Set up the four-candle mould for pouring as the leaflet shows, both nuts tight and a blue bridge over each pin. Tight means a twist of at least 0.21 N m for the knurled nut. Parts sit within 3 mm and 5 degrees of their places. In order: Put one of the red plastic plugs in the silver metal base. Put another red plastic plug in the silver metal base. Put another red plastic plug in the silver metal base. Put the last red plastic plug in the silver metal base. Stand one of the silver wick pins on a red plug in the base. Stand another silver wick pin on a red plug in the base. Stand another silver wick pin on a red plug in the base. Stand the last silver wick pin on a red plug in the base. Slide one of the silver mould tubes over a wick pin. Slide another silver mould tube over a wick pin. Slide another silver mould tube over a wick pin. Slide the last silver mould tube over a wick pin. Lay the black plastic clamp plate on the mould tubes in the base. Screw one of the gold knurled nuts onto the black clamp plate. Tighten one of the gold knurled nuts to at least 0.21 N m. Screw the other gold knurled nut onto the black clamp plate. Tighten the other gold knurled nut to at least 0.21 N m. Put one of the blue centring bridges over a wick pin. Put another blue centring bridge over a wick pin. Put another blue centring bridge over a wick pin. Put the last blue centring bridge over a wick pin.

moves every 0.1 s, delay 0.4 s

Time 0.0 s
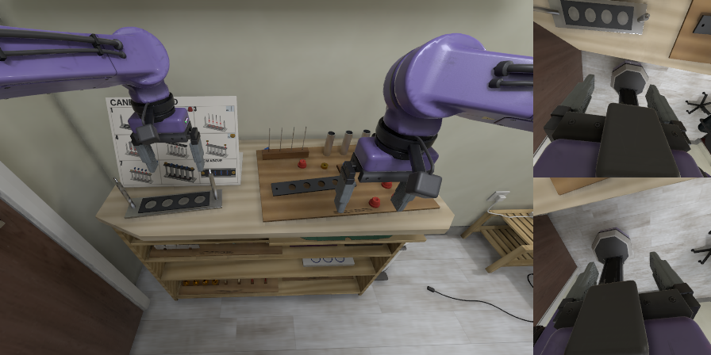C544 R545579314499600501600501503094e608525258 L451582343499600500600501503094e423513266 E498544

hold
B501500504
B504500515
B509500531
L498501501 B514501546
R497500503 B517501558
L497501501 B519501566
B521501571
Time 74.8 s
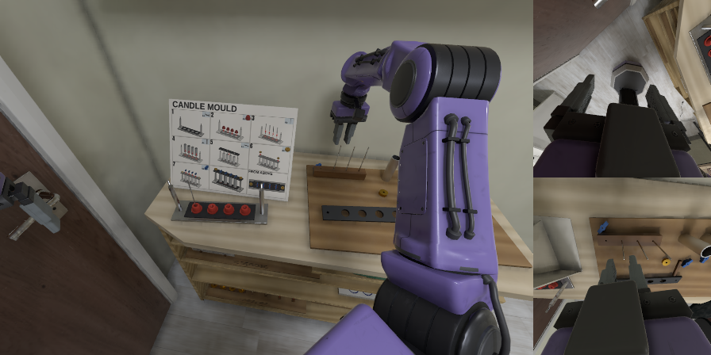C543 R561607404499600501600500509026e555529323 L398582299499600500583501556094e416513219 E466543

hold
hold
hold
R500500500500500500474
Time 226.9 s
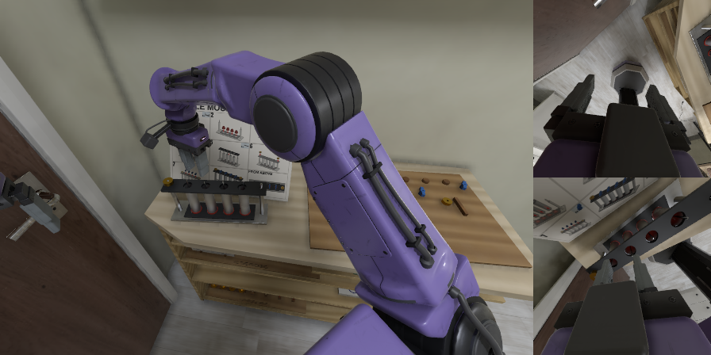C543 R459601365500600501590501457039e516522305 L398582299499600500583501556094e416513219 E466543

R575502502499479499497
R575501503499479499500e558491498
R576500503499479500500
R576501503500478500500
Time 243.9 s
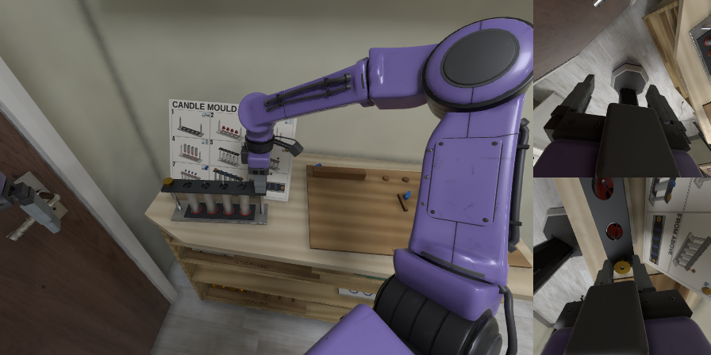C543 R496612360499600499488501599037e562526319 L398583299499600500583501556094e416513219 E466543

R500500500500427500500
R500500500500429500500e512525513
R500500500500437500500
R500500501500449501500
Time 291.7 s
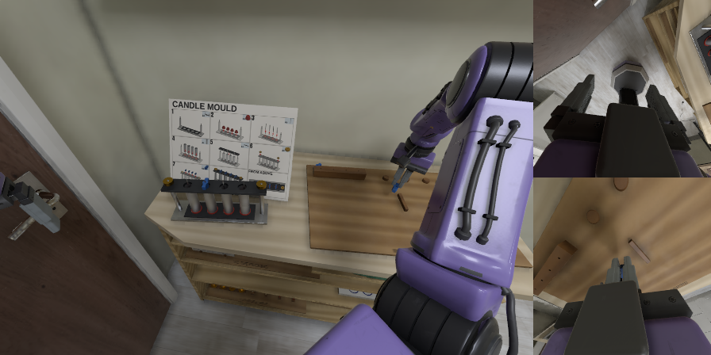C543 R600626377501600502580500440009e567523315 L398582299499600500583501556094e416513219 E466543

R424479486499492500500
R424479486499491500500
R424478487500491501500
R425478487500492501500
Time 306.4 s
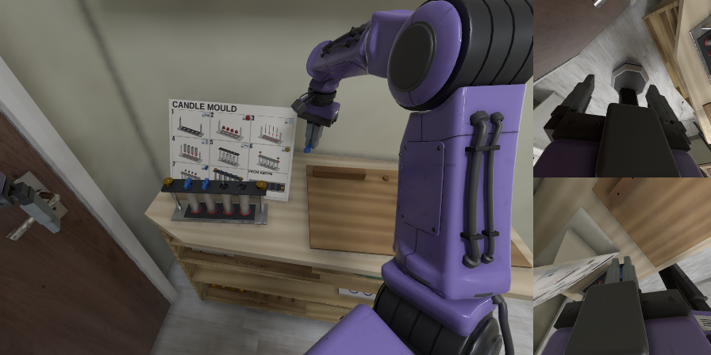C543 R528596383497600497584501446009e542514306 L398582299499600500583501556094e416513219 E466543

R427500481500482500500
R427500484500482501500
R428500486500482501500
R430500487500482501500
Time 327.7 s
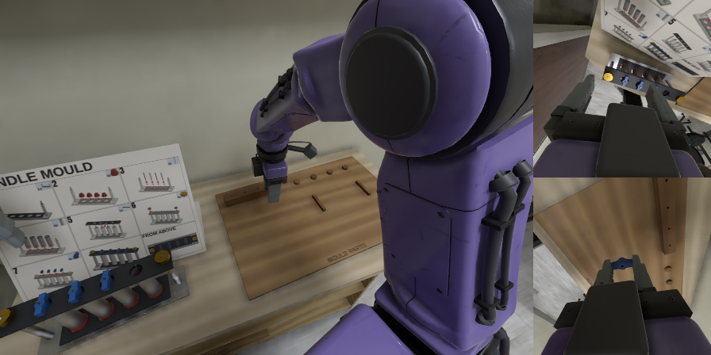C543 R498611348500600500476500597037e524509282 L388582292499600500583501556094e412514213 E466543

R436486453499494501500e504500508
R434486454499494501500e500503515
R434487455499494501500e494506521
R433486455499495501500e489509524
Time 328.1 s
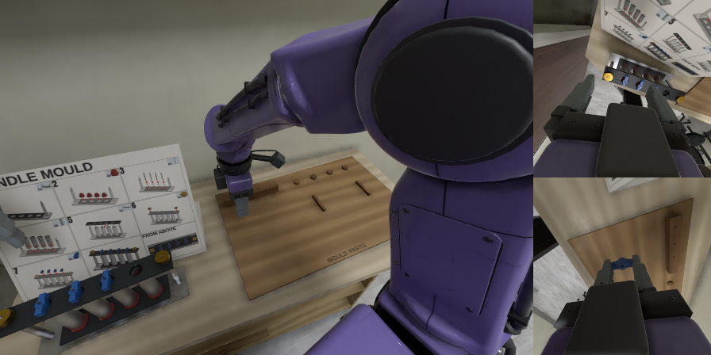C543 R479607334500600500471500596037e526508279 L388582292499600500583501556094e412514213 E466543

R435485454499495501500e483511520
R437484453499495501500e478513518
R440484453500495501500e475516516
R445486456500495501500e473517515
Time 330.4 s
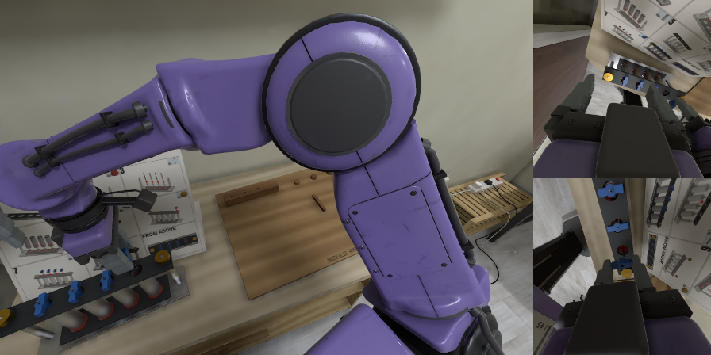C543 R433601300500600499458500591037e512517291 L388582292499600500583501556094e412514213 E466543

R501508501500500500500
R501508500
R501508500
R501508500
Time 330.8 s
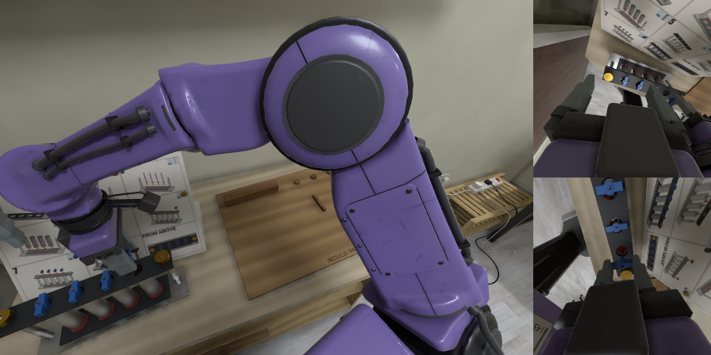C543 R434603301500600499457501590037e512518292 L388582292499600500583501556094e412514213 E466543

R500508500
R499508500
R499507499
R499507499
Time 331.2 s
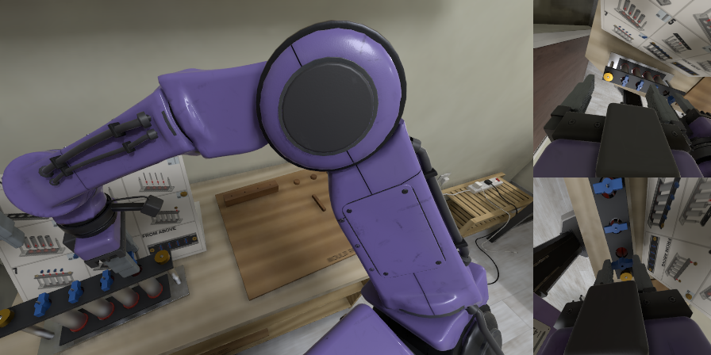C543 R434606301500600499457501590037e511519292 L388582292499600500583501556094e412514213 E466543

R499507499
R498507499
R498508499
R499508499
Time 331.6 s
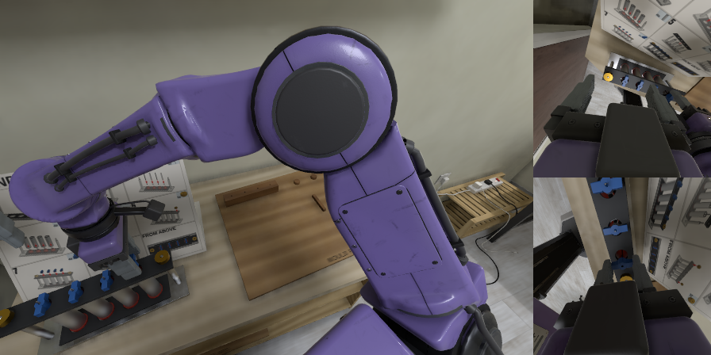C543 R434608301500600499457501590037e510519293 L388582292499600500583501556094e412514213 E466543

R500508500
R500507500
hold
R500503500
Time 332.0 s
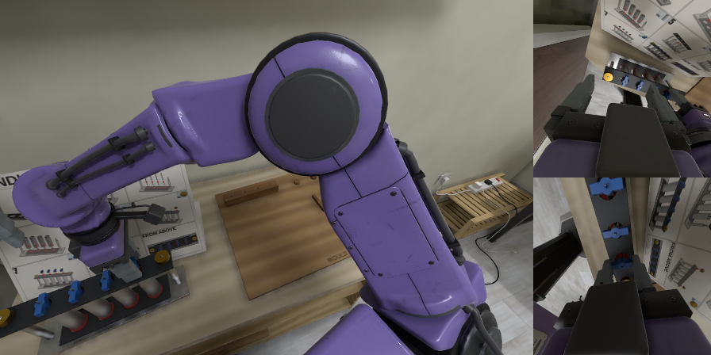C543 R433611300500600499457501590037e509520293 L388582292499600500583501556094e412514213 E466543

hold
hold
hold
R500500500500500500515
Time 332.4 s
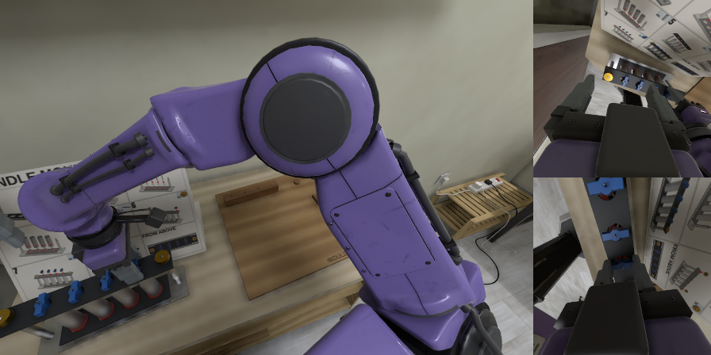C543 R433612300500600499457501590037e508521293 L388582292499600500583501556094e412514213 E466543

R500500500500500500513
hold
hold
R500499500
R500494500
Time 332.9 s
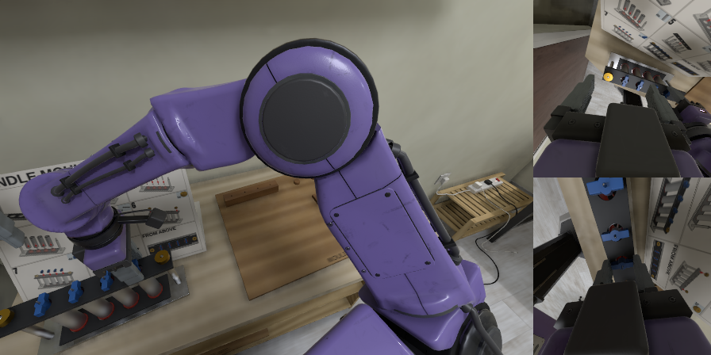C543 R433613300500600499457501590051e508521293 L388582292499600500583501556094e412514213 E466543

R500489500
R500482500
R501476501500500500503
R510467506
R520460512500500500505
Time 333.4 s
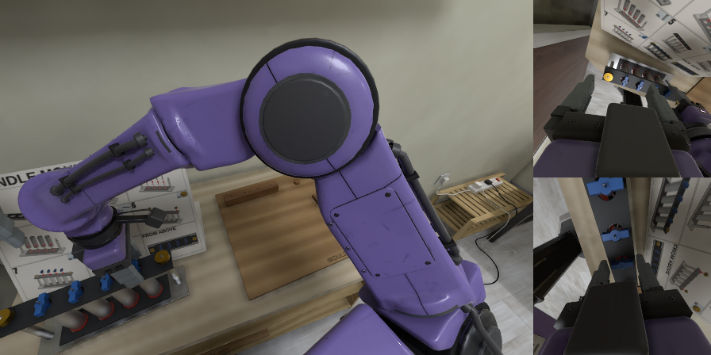C543 R433611300500600499457501590050e509520293 L388582292499600500583501556094e412514213 E466543

R531458518
R537461521
R535470520
R528479516
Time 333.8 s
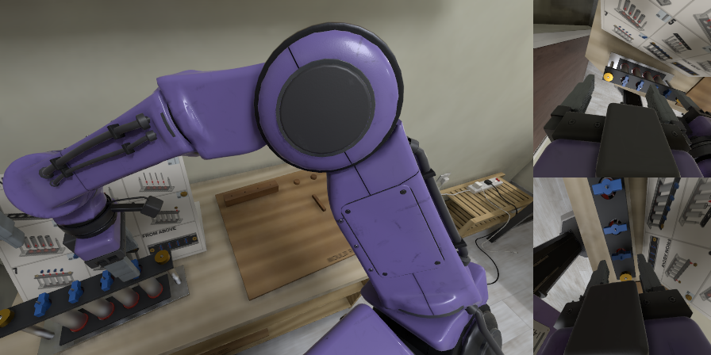C543 R435602302499600499457501590058e514517293 L388582292499600500583501556094e412514213 E466543

R517488510
R509494505500500499505
hold
R501499500500500500497
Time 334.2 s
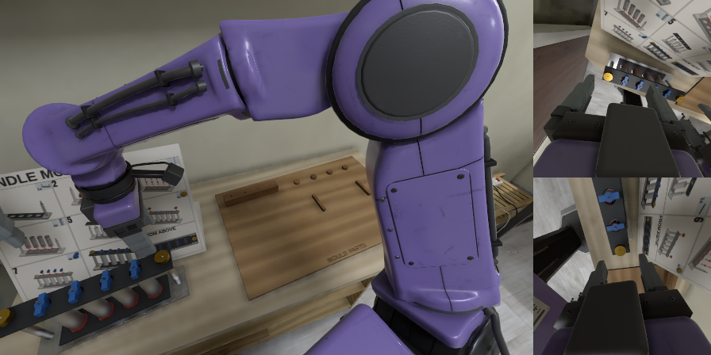C543 R445592308499600499457501590058e525512294 L388582292499600500583501556094e411514213 E466543

hold
hold
hold
hold
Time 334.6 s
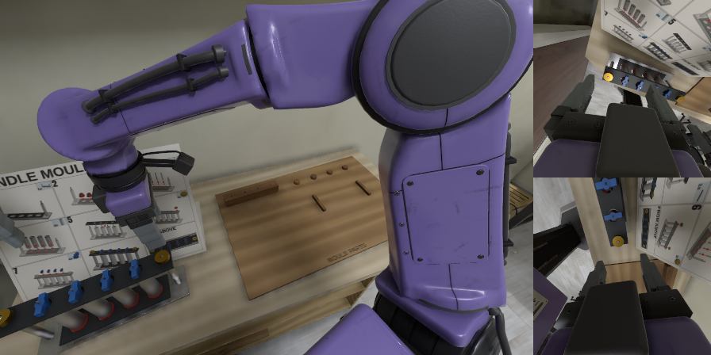C543 R448590309499600499457501590060e527512294 L388582292499600500583501556094e412514213 E466543

hold
hold
hold
hold
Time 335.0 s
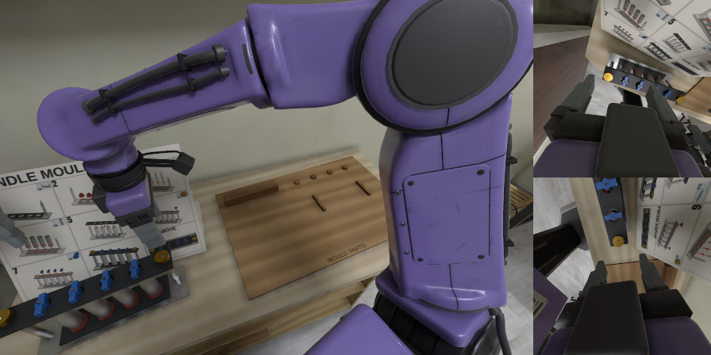C543 R448590309499600499457501590060e527512294 L388582292499600500583501556094e412514213 E466543

hold
hold
hold
hold
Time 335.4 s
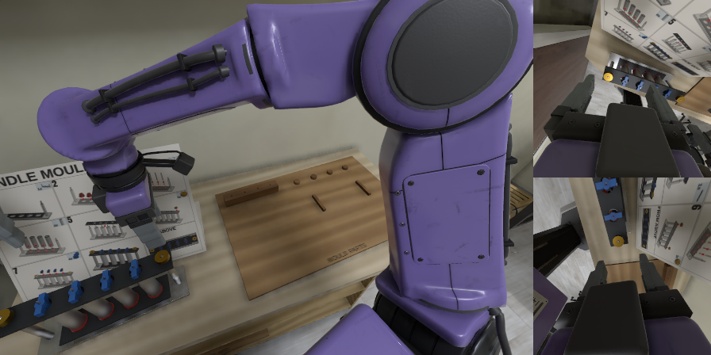C543 R448590309499600499457501590060e527512294 L388582292499600500583501556094e412514213 E466543

done
